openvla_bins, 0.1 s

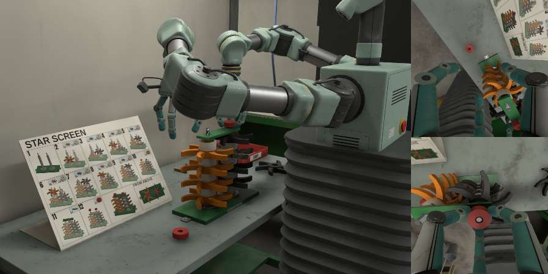R 78 -46 1376, -1 97 25, 95 -7 31, 36, tips 0 -27 146, 22 12 146, -23 14 146. L -76 -22 1148, -1 97 25, -80 -16 59, 85, tips 0 51 147, 44 -25 147, -44 -25 147. Base. Camera 1331, 1 -97 -25

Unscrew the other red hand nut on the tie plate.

128 128 128 128 84 117 38 128 128 128 128 128 128 128 128 128 128 128 128 128 128 128 154 128 128 128 128 128 128 128 128 128 128 128 128
